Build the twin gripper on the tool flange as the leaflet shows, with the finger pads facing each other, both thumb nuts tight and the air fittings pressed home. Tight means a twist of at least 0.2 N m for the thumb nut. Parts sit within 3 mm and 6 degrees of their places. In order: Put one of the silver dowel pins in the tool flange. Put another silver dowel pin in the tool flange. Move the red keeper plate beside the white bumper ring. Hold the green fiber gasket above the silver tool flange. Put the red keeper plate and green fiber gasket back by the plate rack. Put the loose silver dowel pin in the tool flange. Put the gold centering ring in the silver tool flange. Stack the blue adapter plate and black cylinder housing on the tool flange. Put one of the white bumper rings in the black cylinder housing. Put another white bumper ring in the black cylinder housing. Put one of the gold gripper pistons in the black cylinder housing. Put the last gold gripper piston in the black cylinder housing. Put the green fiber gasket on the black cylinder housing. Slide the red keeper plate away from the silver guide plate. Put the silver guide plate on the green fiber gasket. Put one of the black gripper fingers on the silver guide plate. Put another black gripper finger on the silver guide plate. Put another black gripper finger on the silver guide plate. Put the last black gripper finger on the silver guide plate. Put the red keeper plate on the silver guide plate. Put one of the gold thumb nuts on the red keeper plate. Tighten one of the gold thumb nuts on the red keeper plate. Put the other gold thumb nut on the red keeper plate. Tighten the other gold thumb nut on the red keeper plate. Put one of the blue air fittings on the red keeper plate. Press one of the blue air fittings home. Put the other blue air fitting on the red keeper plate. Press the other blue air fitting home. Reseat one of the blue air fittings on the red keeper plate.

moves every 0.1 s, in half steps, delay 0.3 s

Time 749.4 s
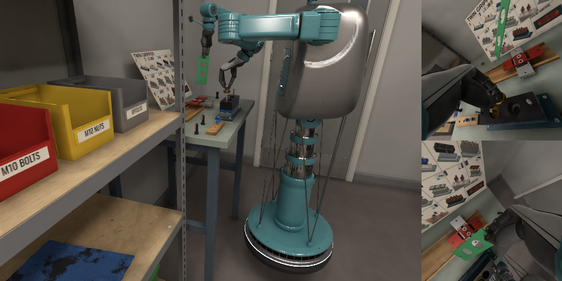C522 R495526609492584446512554583000t516543623i524547625m506549624e553483656 L524554567498600503600502509000t516462624i524448626m506449625e520493503

L516512510e505526511
L511512504500502500500
L505508502500502500500
hold
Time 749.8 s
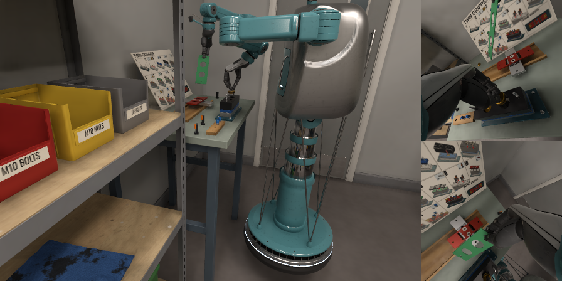C522 R495526609492584446512554583000t516543623i524547625m506549624e553483656 L530556571498600504600502506000t516462624i524448626m506449625e522495508

hold
hold
hold
hold
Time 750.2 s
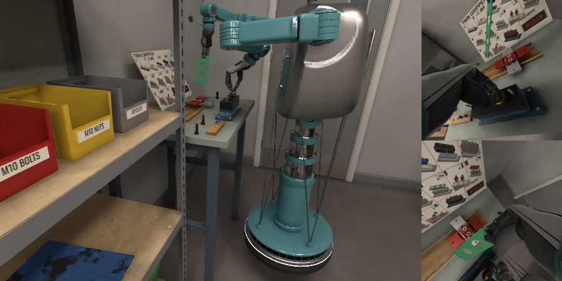C522 R495525609492584446512555583000t516543623i524547625m506549624e552483656 L531557572498600504600502504000t516462624i524448626m506449625e522499509

L497498499
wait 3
L499500498499500503500e501514497
L499500494498500505500
L499500494496500506500e503518501
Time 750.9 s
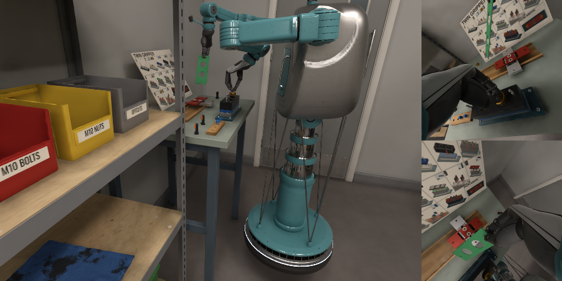C522 R495525609492584446512555583000t516543623i524547625m506549624e553483656 L531557572498600504600502504000t516462624i524448626m506449625e522499508

L497502495495500507500
L498504496496500506500e504518503
L499504498498500505500
L499506498e504522498
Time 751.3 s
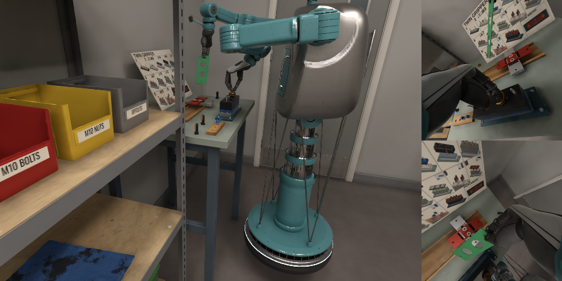C522 R495526609492584446512555583000t516543623i524547625m506549624e553483656 L531558570493600501600506504000t516462624i524448626m506449625e523502509

L500506500
L500504500
hold
hold
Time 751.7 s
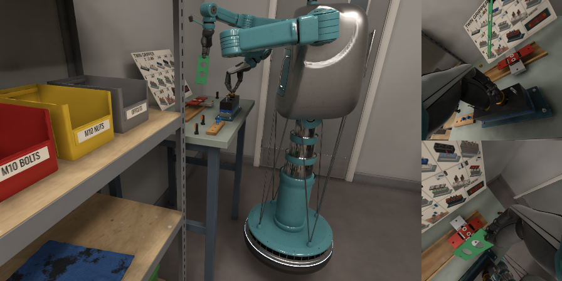C522 R495526609492584446512555583000t516543623i524547625m506549624e552483656 L530559570491600500600509504000t516462624i524448626m506449625e523505509

L502502499e503514496
Le505522496
L500504500
L500504500e505518496
L500504500
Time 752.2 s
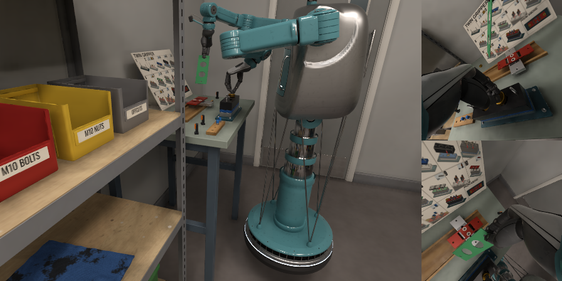C522 R495525609492584446512555583000t516543623i524547625m506549624e553483656 L530559570491600500600509504000t516462624i524448626m506449625e524509508

Le505520496
L500502500
L500504500
L500504500
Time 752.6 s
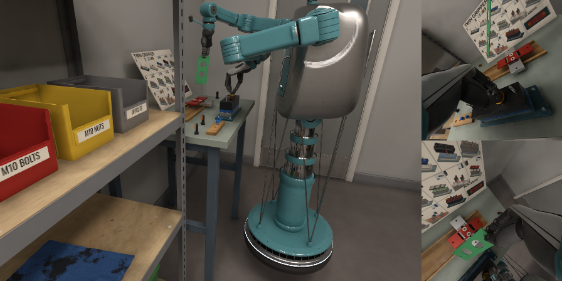C522 R495525609492584446512555583000t516543623i524547625m506549624e553483656 L530560570491600500600509504000t516462624i524448626m506449625e524511507

L500506500
L500506500
L501508497
L501510497
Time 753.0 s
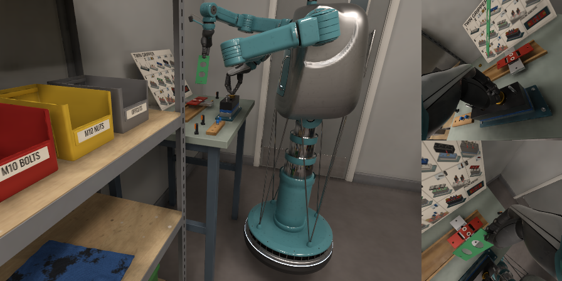C522 R495525609492584446512555583000t516543623i524547625m506549624e553483656 L530560570491600500600509504000t516462624i524448626m506449625e525513507

L501510497
L499506498
hold
hold
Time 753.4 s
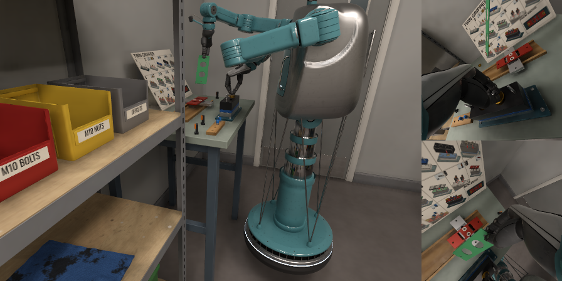C522 R495526609492584446512555583000t516543623i524547625m506549624e553483656 L530562570491600500600509504000t516461624i524447626m506452624e525514507

hold
Li498508497
Lt500497499i499503499m501497500
Lt500507500i500493500m501487501
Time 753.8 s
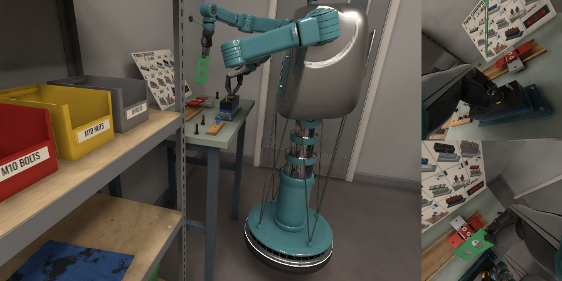C522 R495525609492584446512555583000t516543623i524547625m506549624e553483656 L530562570491600501600509504000t516461624i524447626m506451624e525514507

Rt504522490m497481486 Lt499514501i500486500m501481502
Lt499515501i499485499m500482501
L500500500m500487501
Lt500504500i499495499m500495500
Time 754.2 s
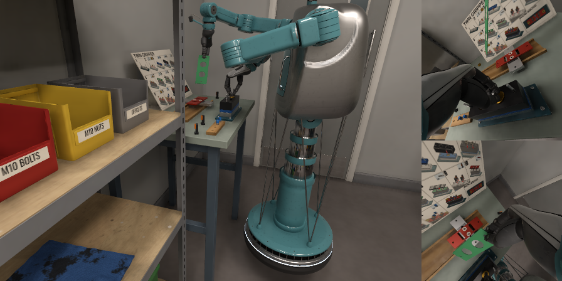C522 R495525609492584446512555583000t516543623i524547625m506549624e553483656 L530562570491600500600509504003t516463623i525443626m506446624e525514507

Lm500499500
hold
hold
hold
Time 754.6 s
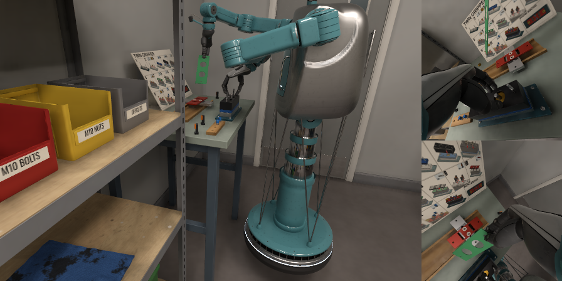C522 R495525609492584446512555583000t515542623i524547625m506549624e552483656 L530562570491600500600509504030t515475624i524431625m507430625e525514507

L500494500
L500488500
L500478500
L498472501e493470503
L490468498e487452500
L482466495e486446494
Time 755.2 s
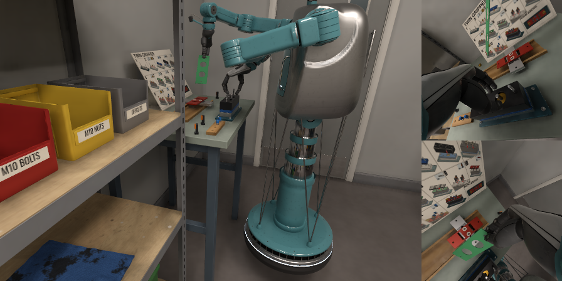C522 R495525609492584446512555583000t515542623i524547625m506549624e553483656 L530561570491600500600509504030t515475624i524431625m506431625e525513507

L475470490e485448487
L473476491e488450484
L481486493
hold
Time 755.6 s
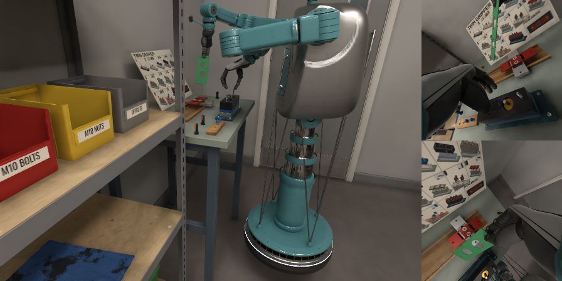C522 R495525609492584446512555583000t515542623i524547625m506549624e553483656 L528554569491600501600509504030t515475624i524431625m506431625e523505507

hold
hold
R505500506 L496498497502500495500e497490493
R512502512 L492496497504498489500e495482485
R519504517496502500500 L487492495503496483500e493478477
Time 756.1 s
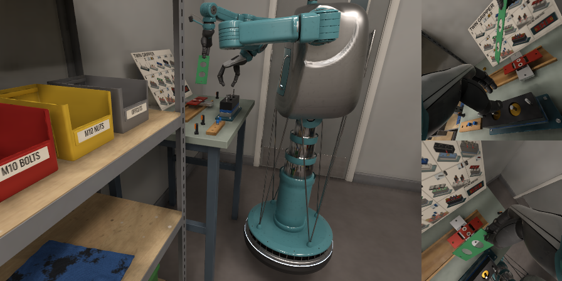C522 R495526609492584446512555583000t515542623i524547625m506549624e553483656 L525551568491600500600509504030t515475624i524431625m506431625e521498504

R526506521492502502500 L483490493505494478500
R529510524489502501500 L482492491506494475500
R531510523486504502500 L481492493506496475500
R532512520486504502500 L481492493505494478500
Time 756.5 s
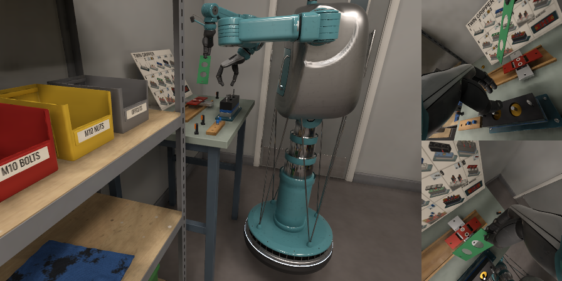C522 R497526611492583445512555582000t515542623i524547625m506549624e555484659 L523550568499600502600501506030t515475624i524431625m506431625e520495501

R533514518485504501500 L481492493505494478500
R531516514483504502500 L480494492506494475500e498500472
R530518512484504503500 L480494492506494475500
R534518510486502502500 L480494492507494477500
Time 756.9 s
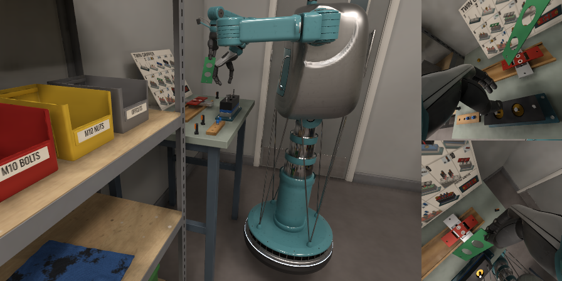C522 R504528616489578438513563576000t515542623i524547625m506548624e564487667 L520548566517598507598483510030t515475624i524431625m506431625e519496494

R534518510486502502500 L483494493507496477500
R534520506485504501500 L483494493505496478500
R533520504485504501500 L481496493504494476500
R532520502484504503500 L480496492506494475500
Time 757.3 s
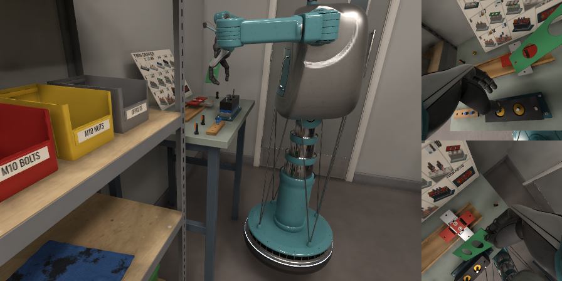C522 R511532618486570430514572568000t515542623i524547625m506548624e574491674 L516547565534593512593465513030t515475624i524431625m506431625e519497489

R531522500484504503500 L480496492507494477500
R531522496485504501500 L481496493505494478500
R530522492485504501500 L481498493505494478500
R528524489484504503500 L481498493507494477500
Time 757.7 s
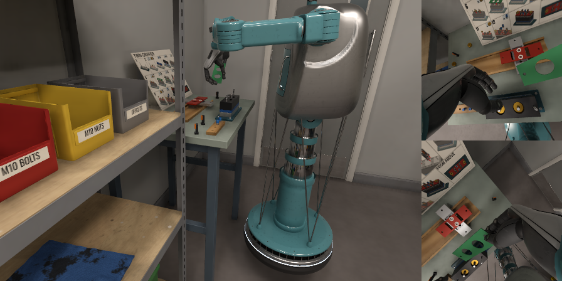C522 R518536619482561422515579559000t515542623i524547625m506548624e584493679 L513545563550585517584448514030t515475624i524431625m506431625e519499486

R526524485484504503500 L482498491506494475500
R524522482486504502500 L482498491506494475500
R521520479486504502500 L481500493505496478500
R517520474486504502500 L481500493505496478500
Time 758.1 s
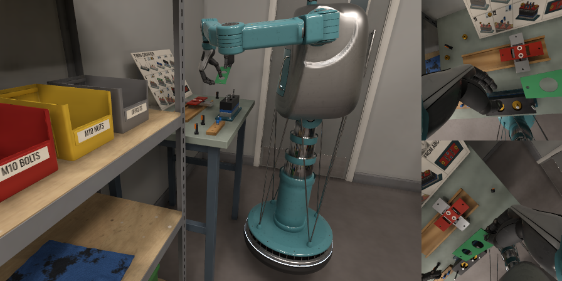C522 R524540617479551417515586549000t515542623i524547625m506548624e593494681 L509544562563574523573433515030t515475624i524431625m506431625e520501485

R512518470485502501500 L483498493504494476500
R507516468483502502500 L483498493506494475500
R503514465484504503500 L481500493507494477500
R501512464486504502500 L481500493505494478500
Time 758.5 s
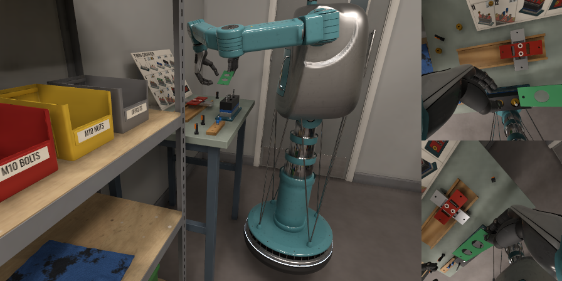C522 R529545612475541412514591538000t515542623i524547625m506548624e598495682 L506544560574561529559421515030t515475624i524431625m506431625e520503486

R499510465486504502500 L481500493505494478500
R495508467484504503500 L481502493505494478500
R494508465486504502500 L484504494506494475500
R492506466486504502500 L483504497506496475500
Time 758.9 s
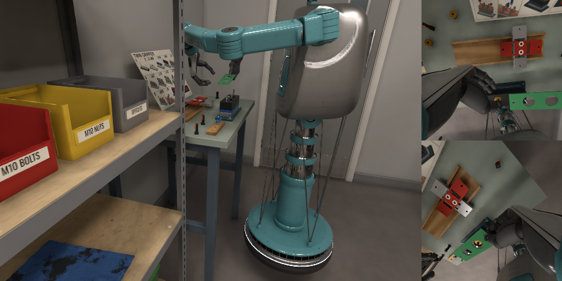C522 R530547604473530409514595527000t515542623i524547625m506548624e598498682 L502543559582545535543411513030t515475624i524431625m506431625e520504489

R492504464487504502500e480508494 L484508499505496478500
R492504464 L494510505504496480500
R490502465498500501500 L504512509503496483500
R490500465 L511510510
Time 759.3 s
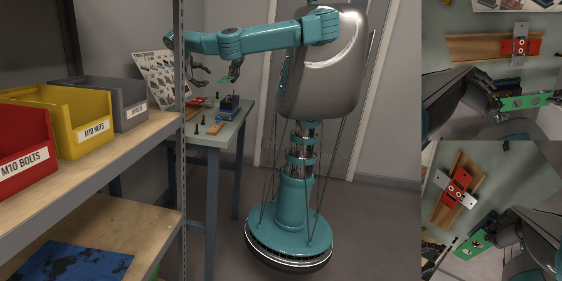C522 R528549596469519407512598516000t515542623i524547625m506548624e596501681 L499543558588527540525404511030t515475624i524431625m506431625e521504497

R490500465 L513508509
R492500470 L510506506
R495500480 L507504505
R497500490i494484491m498482487
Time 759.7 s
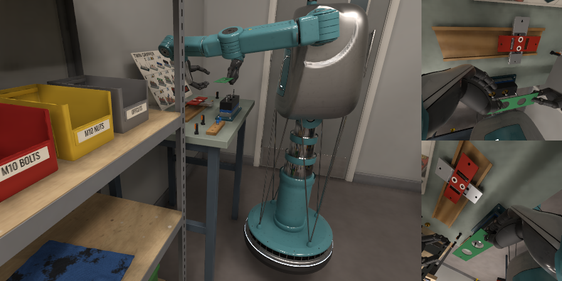C522 R526549589469516406512598513000t515542623i524547625m506548624e589503679 L499544560589516542513401509030t515475624i524431625m506431625e522505505

hold
hold
hold
L505502502
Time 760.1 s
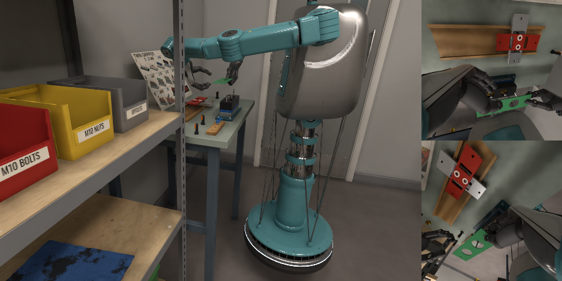C522 R525549584469516406512598513000t515542623i524547624m506548624e585504677 L501545561589516542514401509030t515475624i524431625m506431625e522506503

L513504505
L523504507501500497500
L528506508
L531508509e501516471
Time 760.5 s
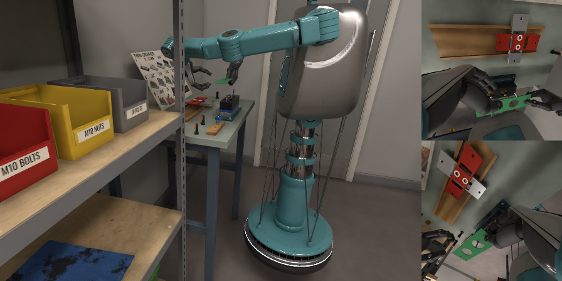C522 R525549584469516406512598513000t515542623i523547624m506548624e585504677 L501545561589516542514401509030t515475624i524431625m506431625e522507502

Rm498483488 L528506508
L528506508
L529506510
L524504508502498499500
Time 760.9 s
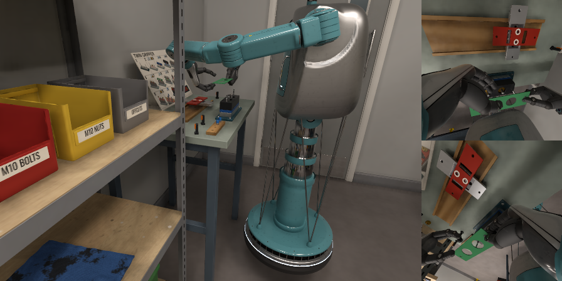C522 R525549584469516406512598513000t515542623i523547624m506548624e585504677 L507547563589515542513401509030t515475624i524431625m506431625e522511496

L518504505
L510502502
hold
hold
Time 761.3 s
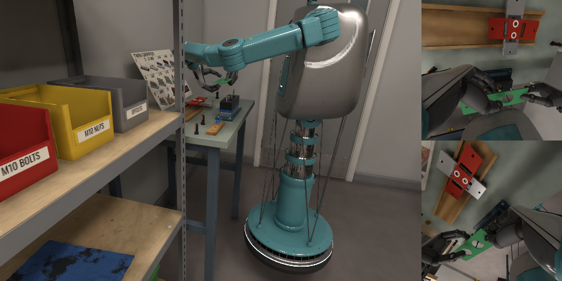C522 R525549584469516406512598513000t515542623i523547624m506548624e585504677 L513548565589515543513401508030t515475624i524431625m506431625e523514492

Lt500497500i500502500m500503500
Lt500495500i500504500m500505500
Lt500495500
Lt500496500i500504500m500505500
Lt500496500i500504500m500505500
